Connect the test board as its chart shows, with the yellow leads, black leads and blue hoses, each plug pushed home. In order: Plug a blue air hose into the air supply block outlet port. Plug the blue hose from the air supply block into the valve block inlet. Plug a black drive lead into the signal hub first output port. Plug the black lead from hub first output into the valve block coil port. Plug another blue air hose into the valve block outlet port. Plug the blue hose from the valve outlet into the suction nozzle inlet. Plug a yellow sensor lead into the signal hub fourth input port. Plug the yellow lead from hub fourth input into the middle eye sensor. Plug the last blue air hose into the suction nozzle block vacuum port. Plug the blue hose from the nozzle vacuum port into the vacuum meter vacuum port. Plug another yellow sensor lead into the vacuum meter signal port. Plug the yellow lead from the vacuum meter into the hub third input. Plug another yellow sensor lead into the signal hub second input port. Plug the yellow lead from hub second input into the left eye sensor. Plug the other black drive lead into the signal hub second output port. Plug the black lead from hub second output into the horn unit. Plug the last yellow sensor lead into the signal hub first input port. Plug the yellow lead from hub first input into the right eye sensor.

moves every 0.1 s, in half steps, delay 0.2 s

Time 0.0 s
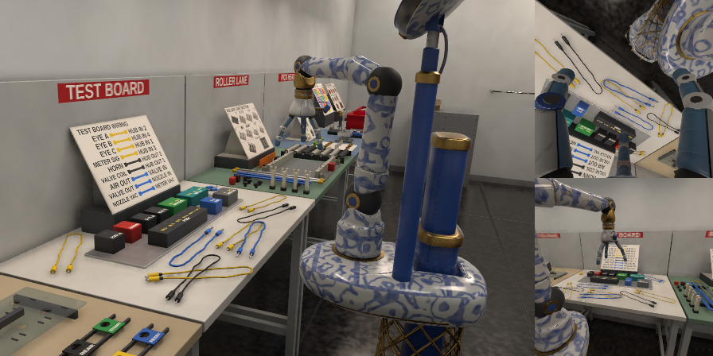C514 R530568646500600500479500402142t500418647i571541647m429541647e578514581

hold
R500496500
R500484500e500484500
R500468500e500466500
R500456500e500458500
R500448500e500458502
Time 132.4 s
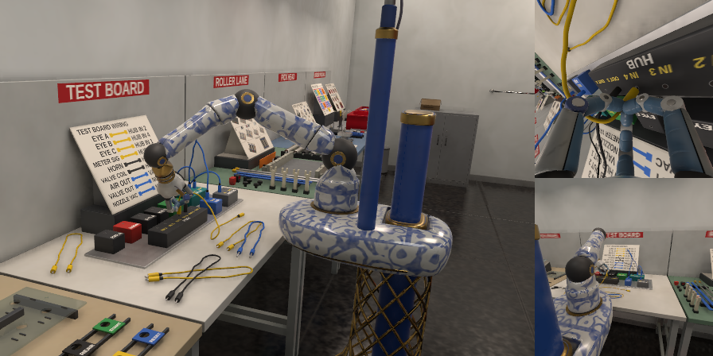C514 R430625634518580557405530488001t500493634i506504629m493509635e483536628

hold
hold
R500508498492500503500
R502512498484500505500
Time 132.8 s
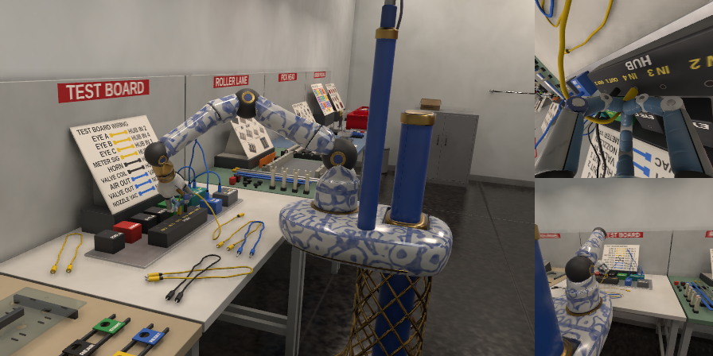C514 R430625634518581556405530487001t500493634i506504629m493509635e483536628

R502516500484500503500
R500520500490500501500
R500522498
R502524498
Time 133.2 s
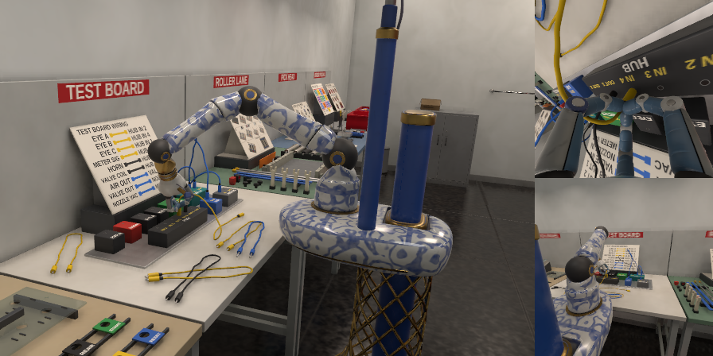C514 R430627633515586549404525485001t500492633i506504629m493508635e484534632

hold
hold
hold
R502512498
R502506498
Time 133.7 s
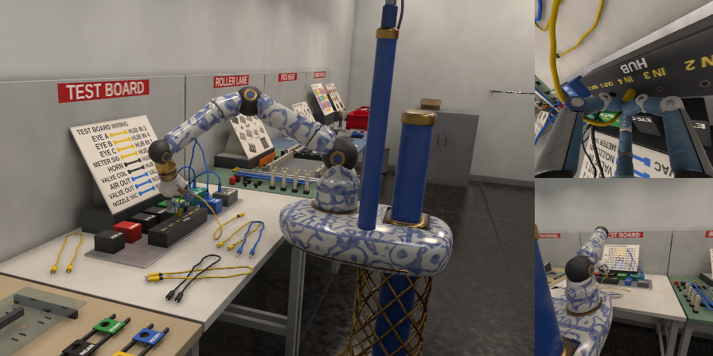C514 R430627633515586549404525485001t500492633i505503628m492508635e484534632

R502504498t500512492i494496496m516487486
R502502498t500504496i500499501m507493493
Rt500493499i509505504m495500497
Rt500488499i512507505m491502497
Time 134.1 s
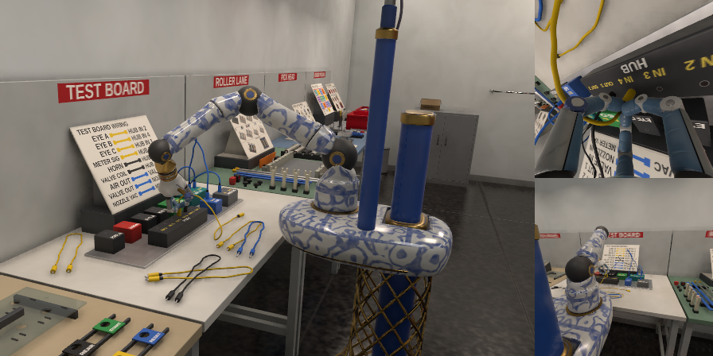C514 R430627633515586548404525485001t500492634i505503628m492508635e485534632

R502502500t500487499m490502497
Rt500493500m491502499
Rt500499500m497501500
R500498500t500499500i503501500m498501501
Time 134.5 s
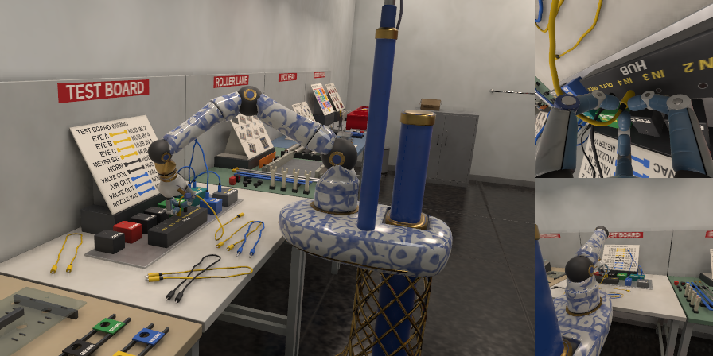C514 R430627633515586548405526485021t500480632i515509632m484509632e485534632

R500492498t500496500i505503500m497502501
R498482496t500496500
R497464492i503502500
R495448488t500498500i502501500m499501500
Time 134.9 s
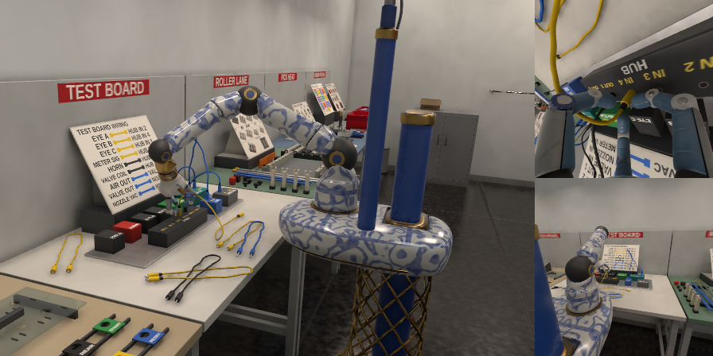C514 R430626633515586548405526485029t500477632i519511633m480511632e485533632

R496440480t500493500i506503500m495504500e509482493
R494438473t500498500i502501500m499501500
R494440475t500494500i505503500m494504500
R500442480500498498500t500499500i501501500m498501500
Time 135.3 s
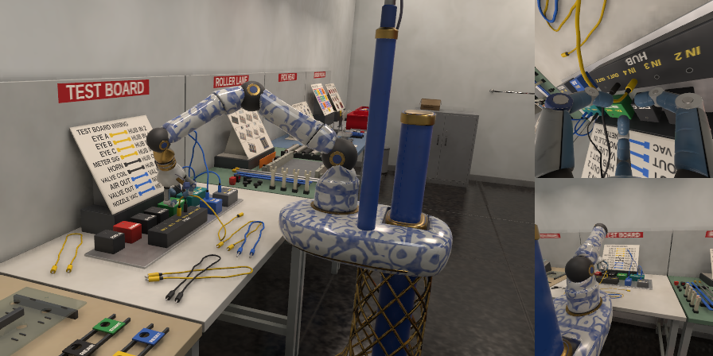C514 R429615629515586548404525485038t500472632i523513633m477513633e487528630

R514452495498494494500t500494503i506503503m494504503
R533464515497488490500t500496503i504502502m497502502
R553476536495482486500t500493506i508504507m493504507
R570486553493478481500t500497504i502501502m498501502
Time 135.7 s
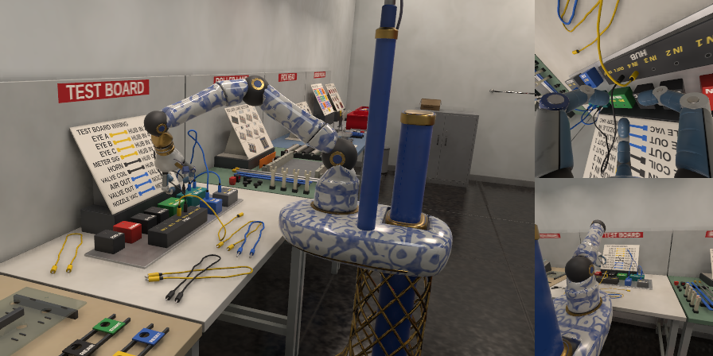C514 R431603627516586548406528481047t500468634i527516634m473516634e491522630

R578494562494476479500t500499501e552460550
R578500562494476477500t500503496i497499496m502498496e550468548
R570516559492478477500t500505495i497499500m502499500
R562534559492478479500t500508494i493496498m507496498
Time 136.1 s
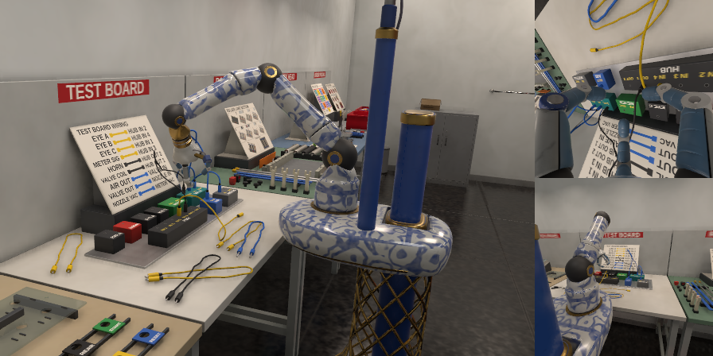C514 R446600638519586547415539463055t500465638i531517637m470518637e503513640

R554552560494478479500t500503498i497498497m503498497
R550564558493478481500t500500502i496498498m504498498
R548568558491480483500t500495503i503502498m498502498
R548568558491480483500t500501500i498499499m502499499e504524546
